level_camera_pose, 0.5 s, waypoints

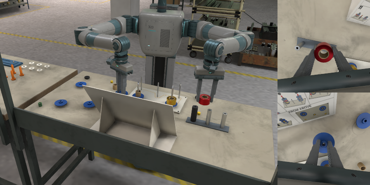R -80 650 1189, -1 100 0, -69 0 72, 23. L 334 618 1064, -1 100 1, -100 -1 4, 55. Base. Camera 787, 1 48 88, 100 -2 0
R480663547499600500431500572023 L583655516499600501400499504055 B500500500

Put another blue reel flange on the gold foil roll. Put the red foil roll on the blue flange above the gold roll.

R530652559500600500431500572013 L591652513500600500400500505045
